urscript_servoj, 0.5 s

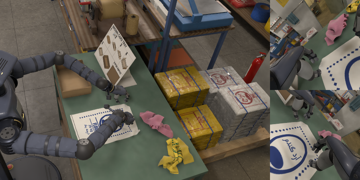R joints 92 30 -106 73 90 -40 18, 674 -106 902, -5 6 -100, 87 50 -2, 30, tips 15 23 124, 24 68 125, 6 67 125, -10 40 66, -21 39 60. L joints 85 20 -99 71 46 -50 65, 729 73 905, 18 -1 -98, -98 9 -18, 29, tips 15 -23 124, 24 -67 126, 6 -67 125, -10 -41 66, -22 -39 60. Torso joints 669. Base. Camera 226 -1037 2270, 33 62 -72, 93 -36 11
servoj([1.5993, 0.5165, -1.8529, 1.2771, 1.5651, -0.6955, 0.3055]) # right
rq_move(176) # right
set_thumb([0.015, 0.023, 0.124]) # right
set_index([0.024, 0.068, 0.125]) # right
set_middle([0.006, 0.067, 0.125]) # right
set_ring([-0.010, 0.040, 0.066]) # right
set_little([-0.021, 0.039, 0.060]) # right
servoj([1.4891, 0.3574, -1.7307, 1.2361, 0.7982, -0.8764, 1.1413]) # left
rq_move(179) # left
set_thumb([0.015, -0.023, 0.124]) # left
set_index([0.024, -0.067, 0.126]) # left
set_middle([0.006, -0.067, 0.125]) # left
set_ring([-0.010, -0.041, 0.066]) # left
set_little([-0.022, -0.039, 0.060]) # left
set_torso([0.669])
set_base([0.000, 0.000, 0.0000])

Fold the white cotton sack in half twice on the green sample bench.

servoj([1.4758, 0.4941, -1.6930, 1.1999, 1.8703, -0.7940, -0.3156]) # right
rq_move(217) # right
set_thumb([0.015, 0.031, 0.124]) # right
set_index([0.024, 0.061, 0.125]) # right
set_middle([0.006, 0.057, 0.125]) # right
set_little([-0.021, 0.039, 0.059]) # right
servoj([1.4318, 0.3214, -1.7346, 1.2591, 0.5438, -0.9014, 1.3680]) # left
rq_move(224) # left
set_thumb([0.015, -0.031, 0.124]) # left
set_index([0.024, -0.056, 0.126]) # left
set_middle([0.006, -0.057, 0.125]) # left
set_little([-0.021, -0.039, 0.060]) # left
set_torso([0.671])
